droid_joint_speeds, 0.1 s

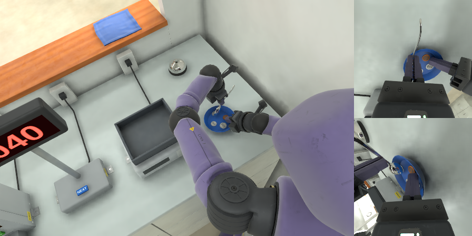R joints 72 -20 -116 42 -113 18 109, 405 225 20, 38 61 -69, -25 -66 -71, 0. L joints 77 45 -87 57 93 -67 -28, 459 265 53, 13 -16 -98, -62 -78 5, 2. Torso joints 406. Camera -67 166 827, 46 27 -85, 27 -95 -15

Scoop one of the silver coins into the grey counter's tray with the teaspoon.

[0.00, -0.01, 0.00, -0.01, 0.01, 0.00, -0.01, 1.00, -0.02, 0.09, 0.01, 0.11, -0.01, 0.01, 0.02, 1.00, 0.000]
